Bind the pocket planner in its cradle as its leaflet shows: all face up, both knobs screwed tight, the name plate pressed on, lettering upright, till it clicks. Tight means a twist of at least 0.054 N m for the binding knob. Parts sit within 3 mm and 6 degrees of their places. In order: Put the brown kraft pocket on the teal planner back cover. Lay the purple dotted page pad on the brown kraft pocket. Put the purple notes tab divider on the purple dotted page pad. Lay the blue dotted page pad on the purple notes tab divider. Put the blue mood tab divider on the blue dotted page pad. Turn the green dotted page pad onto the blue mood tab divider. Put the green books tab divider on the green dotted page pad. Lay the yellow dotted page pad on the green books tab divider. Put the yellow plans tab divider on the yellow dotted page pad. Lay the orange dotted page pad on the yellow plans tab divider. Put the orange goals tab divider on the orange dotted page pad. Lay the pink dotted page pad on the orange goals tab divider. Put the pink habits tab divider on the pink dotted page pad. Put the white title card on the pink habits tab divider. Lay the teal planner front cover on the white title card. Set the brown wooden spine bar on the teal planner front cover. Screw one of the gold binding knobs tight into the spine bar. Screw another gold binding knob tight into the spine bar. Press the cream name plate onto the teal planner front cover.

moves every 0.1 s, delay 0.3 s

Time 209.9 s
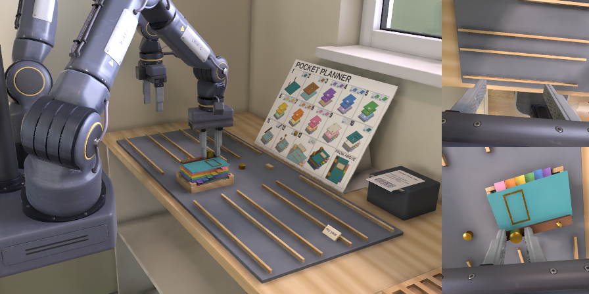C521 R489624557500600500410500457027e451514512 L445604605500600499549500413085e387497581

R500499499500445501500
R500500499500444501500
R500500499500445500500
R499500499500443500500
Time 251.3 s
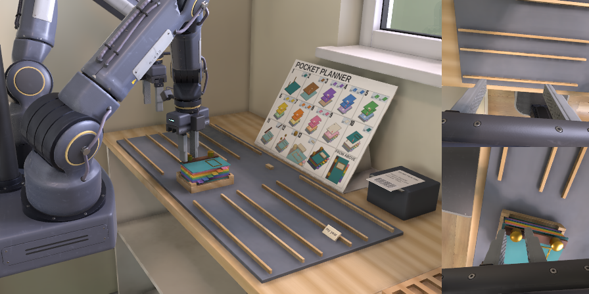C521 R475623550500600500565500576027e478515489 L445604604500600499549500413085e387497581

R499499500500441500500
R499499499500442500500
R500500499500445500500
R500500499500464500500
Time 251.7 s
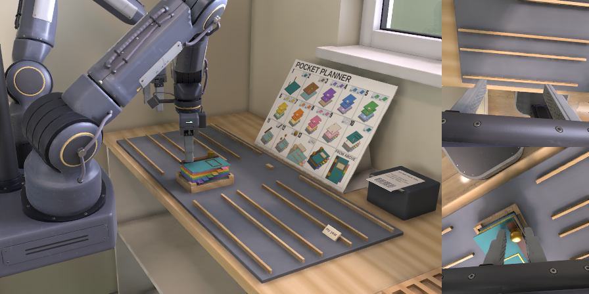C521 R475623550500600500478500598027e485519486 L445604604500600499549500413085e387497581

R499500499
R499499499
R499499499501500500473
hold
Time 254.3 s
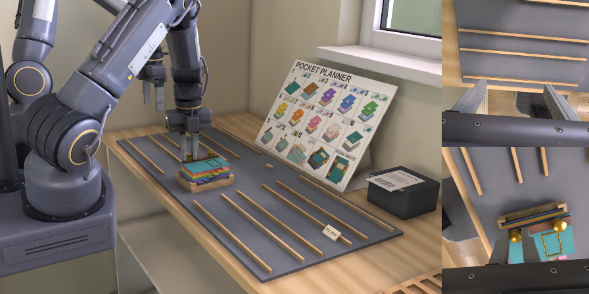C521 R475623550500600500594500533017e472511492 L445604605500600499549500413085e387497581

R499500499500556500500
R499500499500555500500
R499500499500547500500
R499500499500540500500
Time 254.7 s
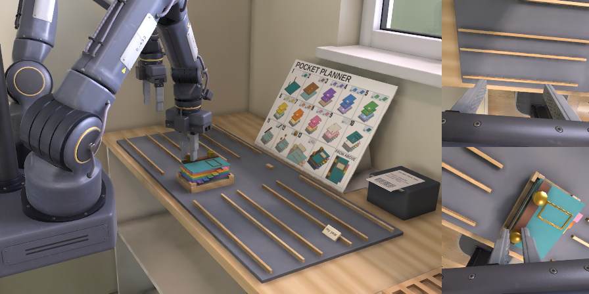C521 R475623550500600500585500448017e465508495 L445604604500600499549500413085e388497581

R499500499500537500500
R499500499500536500500
R499500499500537500500
R499500499500536500500
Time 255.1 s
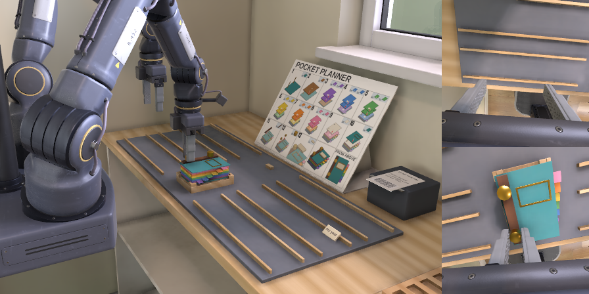C521 R475623550500600500531500405017e458507499 L445604604500600499549500413085e387497581

R500499499500530500500
R500499499500522500500
R500499499500516499500
R500499499500510499500
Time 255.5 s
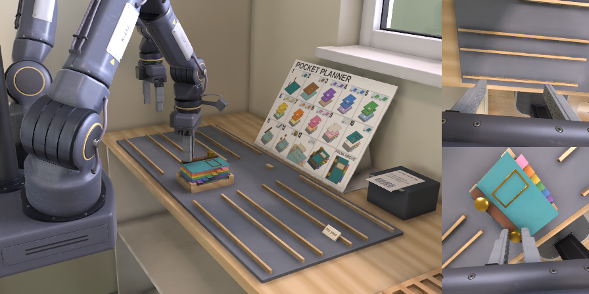C521 R475623550499600500486500401018e452506502 L445604604500600499549500413085e387497581

R500499499500506500500
R500499499500504500500
hold
hold
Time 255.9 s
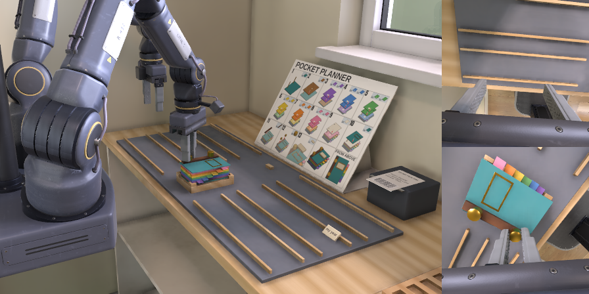C521 R475623550500600500456500410017e449506503 L445604605500600499549500413085e387497581

R500499499501507500500
R500499499501513500500
R499499499500513500500
R499499499500510500500
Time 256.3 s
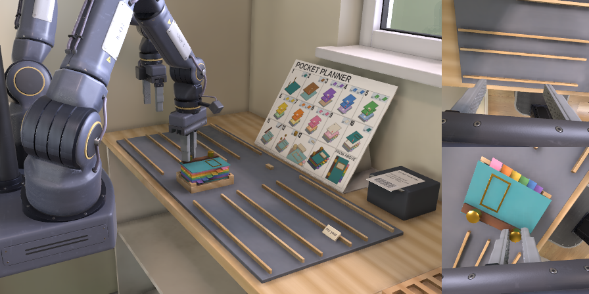C521 R475623550500600500453500412017e449506503 L445604605500600499549500413085e387497581

R499499499500507500500
R500499499500505500500
hold
hold
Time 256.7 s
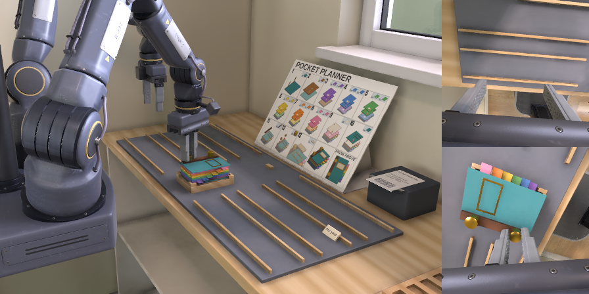C521 R475623550500600500440500420017e447506504 L445604605500600499549500413085e387497581

R500499499500500500516
hold
hold
hold
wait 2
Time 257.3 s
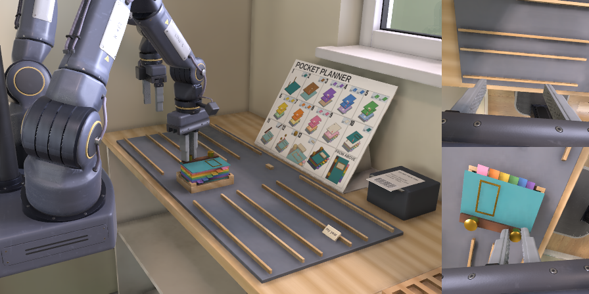C521 R475623550499600500437500423017e447507505 L445604605500600499549500413085e387497581

hold
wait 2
R499500499
hold
hold
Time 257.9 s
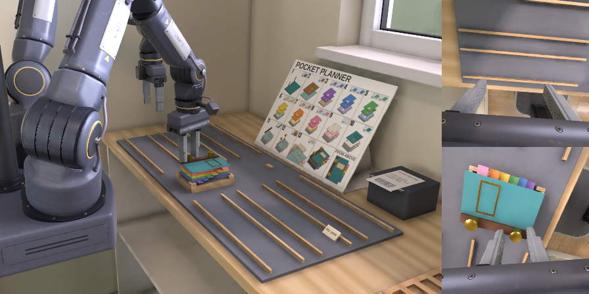C521 R475623550500600500437500423033e447507505 L445604605500600499549500413085e387497581

hold
R500493498
R500486498500500500523
R502478496501499499500
R506475492500498498500
R516480483500494495500
R526490474499489492500
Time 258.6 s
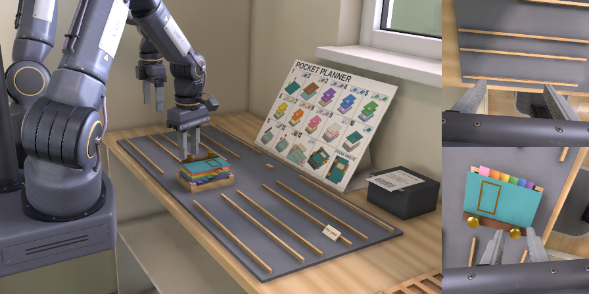C521 R475620549499600500437499423033e446505503 L445604605500600499549500413085e387497581

R533497467499485490500
R536499464499484490500
R535500464499485490500
R536501463499485489500
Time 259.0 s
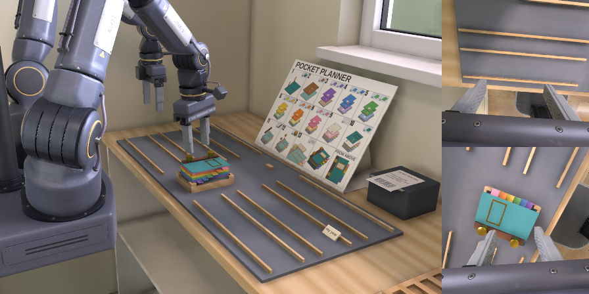C521 R483613542508600500446504416056e445501496 L445604605500600499549500413085e387497581

R535503465499484489500
R536504465499484489500
R536507465499485489500
R535509465499485489500
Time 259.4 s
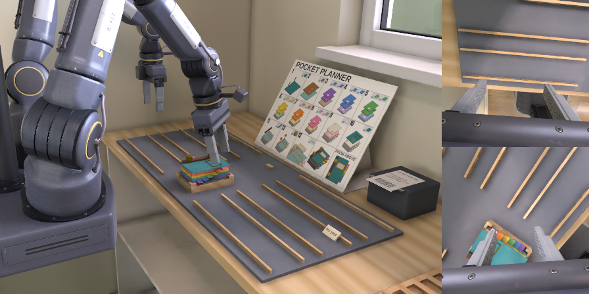C521 R498613527522597502467510406056e448498489 L445604604500600499549500413085e388497581

R535511466499485489500
R535512465499485489500
R535513465499485489500
R535513465499485489500
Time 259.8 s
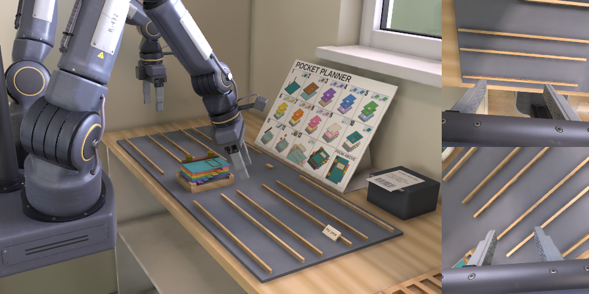C521 R513617513536593507491511401056e454498484 L445604604500600499549500413085e387497581

R535512465499484489500
R534512466499484490500e531516492
R534512466499485490500e532518493
R534512467499485489500
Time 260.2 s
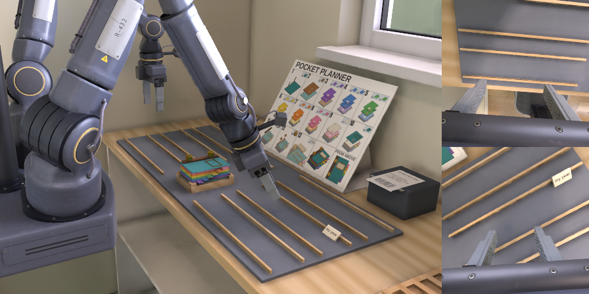C521 R528623499547587515514510402056e463501482 L445604604500600499549500413085e387497581

R532511469500486489500
R530510470500487490500
R522507477500490493500
R513504485499494496500
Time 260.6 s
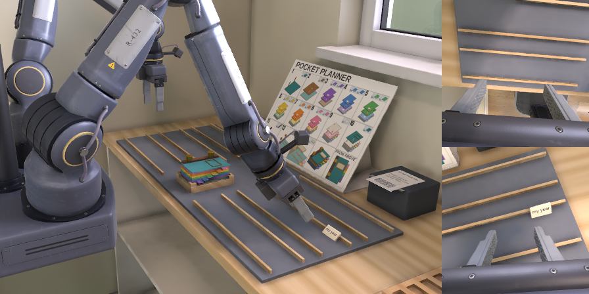C521 R542628486555580526537504407056e476508478 L445603604500600499549500413085e387497581

R505501494500497498500
hold
hold
hold
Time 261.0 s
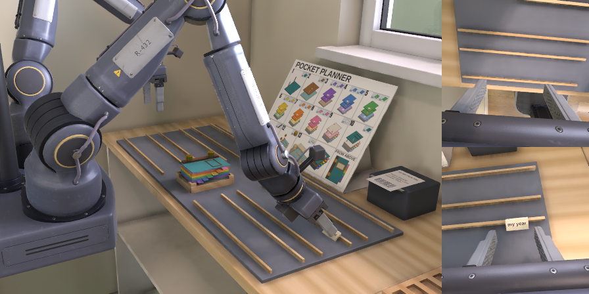C521 R550631478557575532549500413056e486515473 L445603604500600499549500413085e387497581

hold
hold
R499499500
R499499501
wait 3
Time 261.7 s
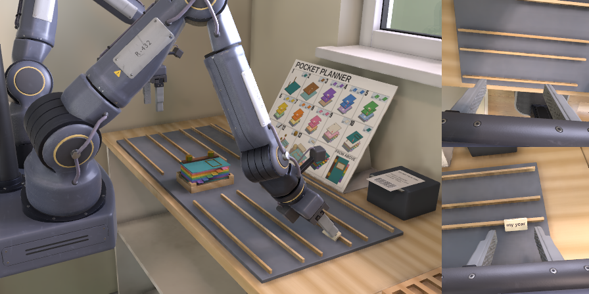C521 R550631477558575533549501413056e487516473 L445603604500600500549500413085e387497581

R502503501499500500500
R506507502499500501500
R509511504499500502500
R509511504
R507510504
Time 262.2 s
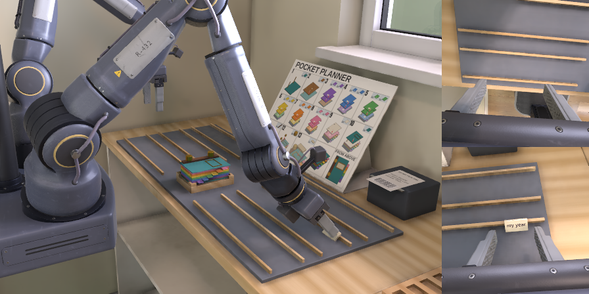C521 R551632478557575532549500413056e487516473 L445603604500600500549500413085e387497581

R506507503
R503504502
hold
R500501500500500500500
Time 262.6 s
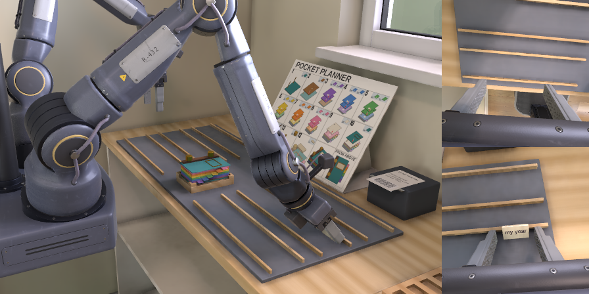C521 R555636480556576532549500413056e490520475 L445604604500600500549500413085e387497581

R500500500500500500475
hold
hold
hold
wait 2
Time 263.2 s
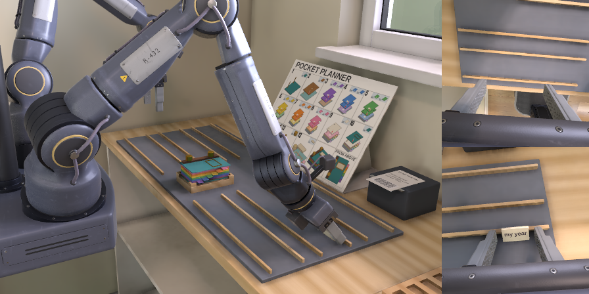C521 R555637480556576532549500413056e491521475 L445604604500600499549500413085e388497581

hold
hold
hold
hold
R499500500
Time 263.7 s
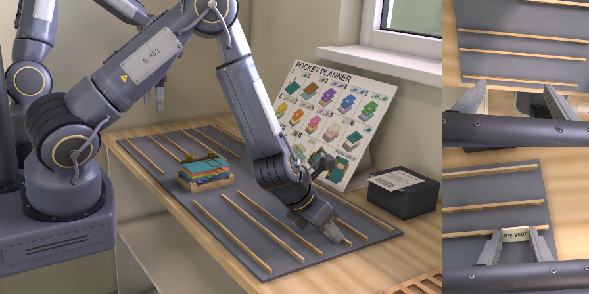C521 R555637480556576532549500413039e491522475 L445604604500600499549500413085e388497581

R498496499e497498503
R496491498499500501500
R495491498498500504500
R494494498496500508500
R495498498494500511500e495491491
R495499498493500513500e495496505
R496500499492500514500e495503525
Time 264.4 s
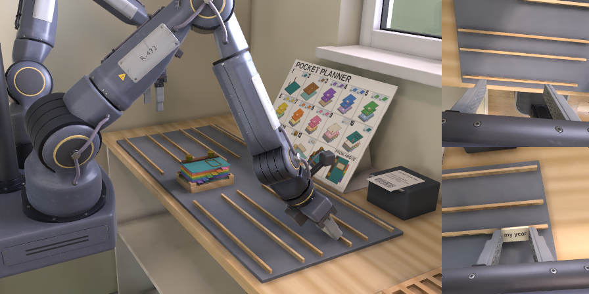C521 R554635480555578531549500413039e489519474 L445603604500600499549500413085e387497581

R495501497491500515500
R493501497491500515500
R492501497490500516500
R493501497491500516500
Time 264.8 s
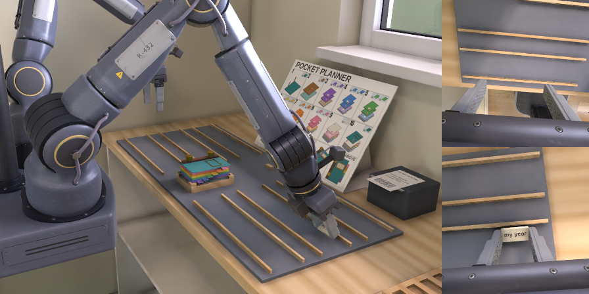C521 R553634479540589523549501413039e487517476 L445604604500600500549500413085e387497581

R494501497491501516500
R494501497491501515500
R494501497492500513500
R495503498495500509500
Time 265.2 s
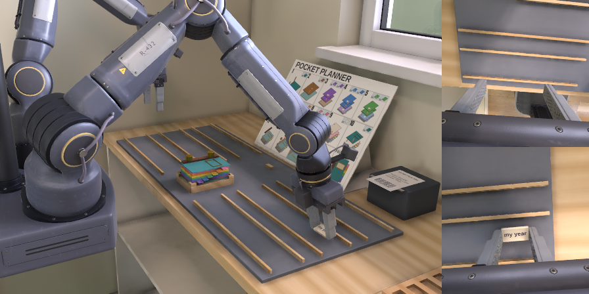C521 R550635478519598511550500413039e485524493 L445604604500600500549500413085e387497581

R497507498498500504500
R499506499
hold
hold
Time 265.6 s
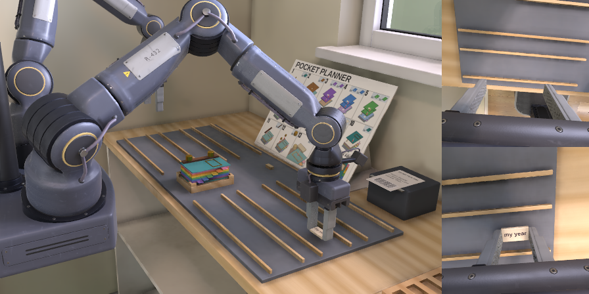C521 R548636477501600500549499413039e487533499 L445604604500600499549500413085e387497581

hold
R499500500
R499502500
R499503500
R499503499500500500515
